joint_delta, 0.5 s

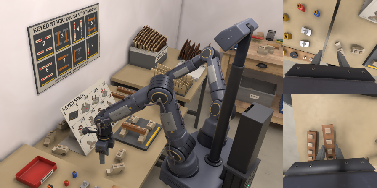R joints 23 43 17 94 -43 49 -99, 499 -292 47, 0 0 -100, 88 48 0, 29. L joints 6 9 -26 113 -17 49 8, 334 406 159, 0 0 -100, 48 -87 0, 50. Torso joints 505. Base. Camera -399 1062 1105, 54 -66 -52, -75 -66 6

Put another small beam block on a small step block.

R452424514500560580589472
